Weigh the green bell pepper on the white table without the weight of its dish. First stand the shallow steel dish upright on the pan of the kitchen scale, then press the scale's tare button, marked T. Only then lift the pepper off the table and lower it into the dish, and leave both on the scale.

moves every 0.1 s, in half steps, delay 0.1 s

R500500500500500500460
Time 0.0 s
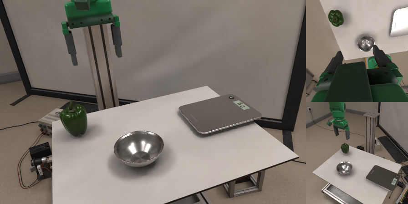C529 R464551397500600500594500533094e497435362

R510508496500500502460
R524522493498500506460
R545540490496500510470
R563554491495500514500
R573562488495500518500
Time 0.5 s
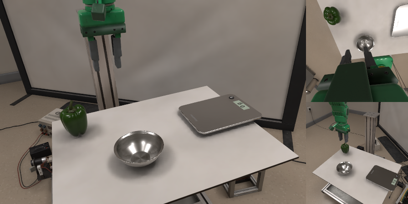C529 R471558396495600498594506533040e502437365

R573566486493500518500
R571564483493500516500
R569564485495500518500
R569564483493500518500
R569566485493500516500
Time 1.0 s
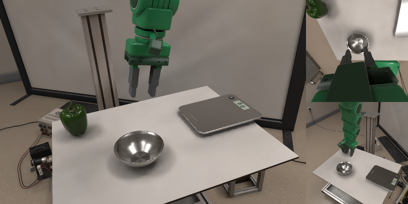C529 R491576392478597493592524532040e526448377

R561570487495500514500
R551576484495500514500
R533570482496500510500
R511554487
R498530494
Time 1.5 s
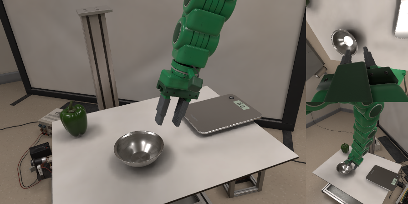C529 R503595387466593488588536531040e550468384

R498512500
hold
hold
R500502500
R492514500
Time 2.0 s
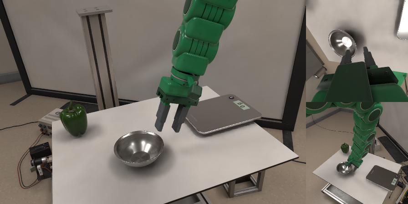C529 R503598387467593488588535531040e550472384

R486528497
R482542495
R480548491
R484540491
R492526496e484524495
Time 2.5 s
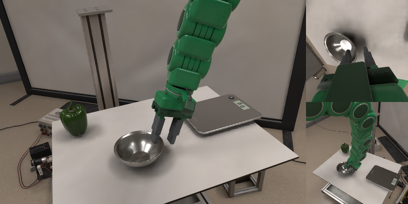C529 R499607386467593488588536531040e544481382

R496514498e492512502
hold
hold
R500500500500500500460
hold
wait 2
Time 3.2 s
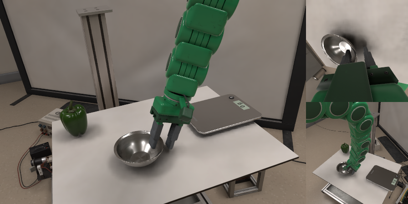C529 R498610386467593488588536531040e542484381

hold
hold
hold
hold
hold
R500502500e498500506
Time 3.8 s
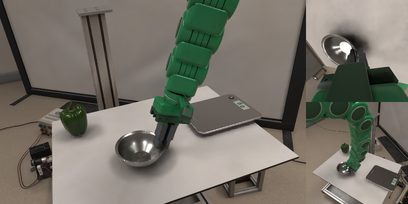C529 R498610386466593488588536531014e542484381

Re496500508
hold
R500502502
hold
hold
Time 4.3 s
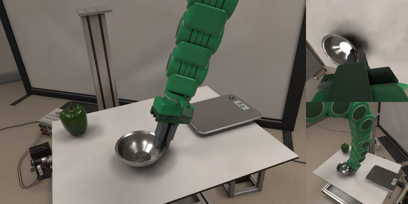C529 R498610386466593488588536531014e542484382

R502478506
R507456512
R533454530
R556462547
R571474558
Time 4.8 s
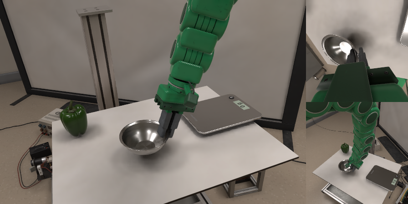C529 R503602390467594489588535531014e545477385

R581486564
R587492570
R587492570
R589492570
R591490573
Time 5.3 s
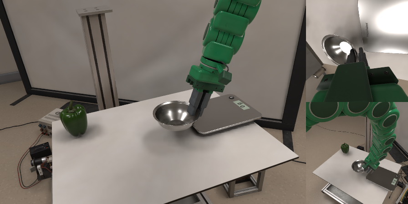C529 R525599408466593488588536531014e563475391

R593490573
R590492575
R589496568
R581496564
R556510547
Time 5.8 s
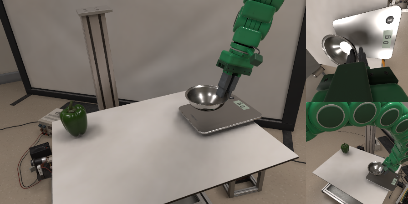C529 R550597427466593488588536531014e575478396

R529526521
R511518511
hold
R500500500
hold
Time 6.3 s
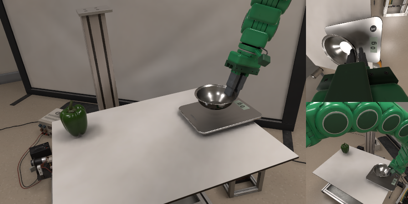C529 R556600432467594488588535531014e576483398

R500502500
R500512498
R498522496
R500524496
R500520498
hold
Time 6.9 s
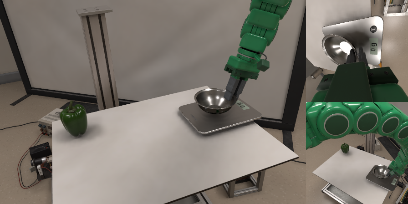C529 R556604431467594488588535531014e576486399

hold
R500500500
hold
hold
R500500500500500500526
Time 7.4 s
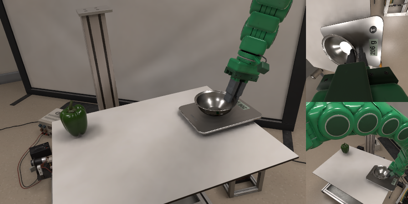C529 R556605431466593488588536531014e575487399

hold
hold
hold
hold
hold
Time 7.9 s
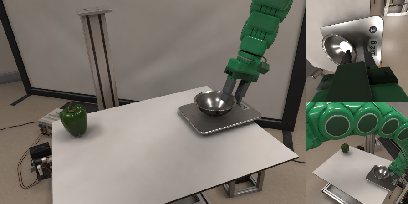C529 R556605431466593488588536531040e575488399

hold
hold
R508480504
R516460509
R517456511500500498500
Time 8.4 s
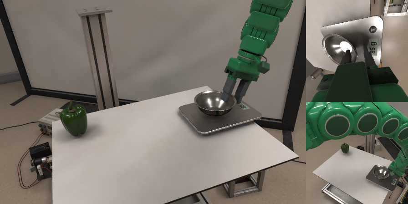C529 R556604431466593488588536531040e576486399

R515466513502500492460
R511484525505500484500
R508500538507500476500
R510512547509500470500e432512503
R510514549512500469500
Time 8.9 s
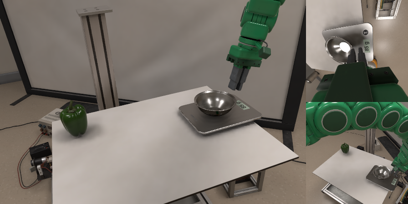C529 R560597437477597491591525532004e573480399

R510516547511500471500
R506522536511500477500
R503532522507500484500
R501538512504500492500
R500526504
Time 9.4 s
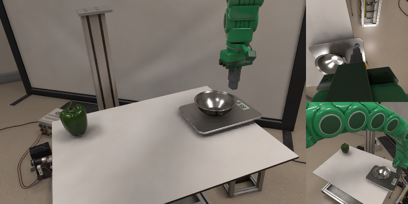C529 R562603448499600499594502533000e558488400

R500508500
hold
hold
R500514500
R500526500
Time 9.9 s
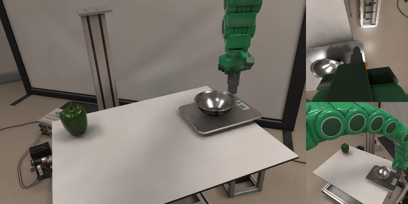C529 R562606448500600500594500533000e557490400

R500524498
R500514500
R498510500
R498508500
R498506500
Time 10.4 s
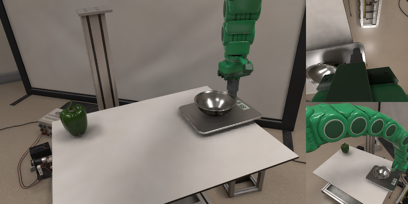C529 R562611448500600500594500533000e557495401

hold
hold
R498480500
R496452502
R488424499
R476412495
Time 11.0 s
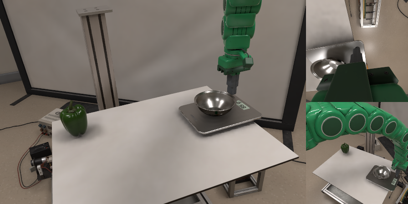C529 R561604448500600501594500533000e557490400

R453434484e471448475
R429462476498500500540
R409482469498500498540
R398488467498500500540
R396490467498498500540
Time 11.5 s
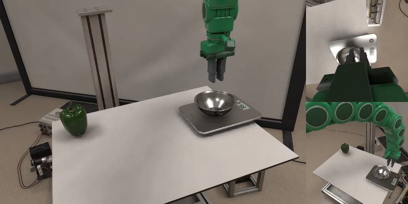C529 R543591443500600501594499533026e548477394

R395488469498500500540
R393486473500500500540
R393484475500500502532e425494474
R391486475
R393488475
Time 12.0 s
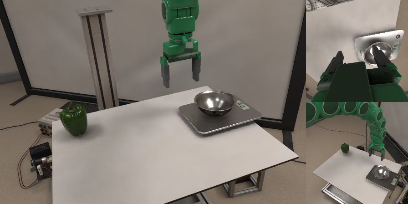C529 R514588435500600500594500533094e529474387

R397488475
R399486473
R401488473500500500500
R399488473
R399488477
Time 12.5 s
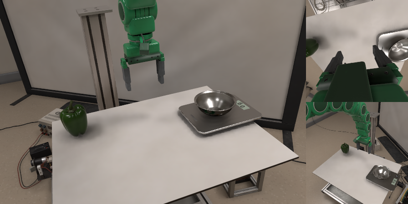C529 R486585428500600500594500533094e509474380

R397488479e427516468
R399492475e428522466
R399494471
R397490471
R399490473
